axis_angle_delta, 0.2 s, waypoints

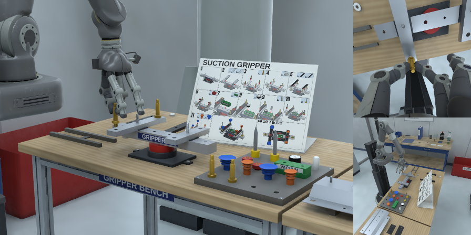R 407 37 168, -1 -6 -100, -10 -99 6, 8, tips 0 -16 175, 30 95 176, 0 15 177, -30 94 176. Base. Camera -641 -1367 555, 66 71 -24, 73 -68 -1

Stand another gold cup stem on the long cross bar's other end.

position: 0.1 0.2 -0.4; rotation: -0.99 -0.16 0.00 1.1; gripper: 0.0; thumb: 0.0 1.3 -0.5; index: 0.0 0.0 0.0; middle: 0.0 -2.0 -0.9; ring: 0.0 0.0 0.0
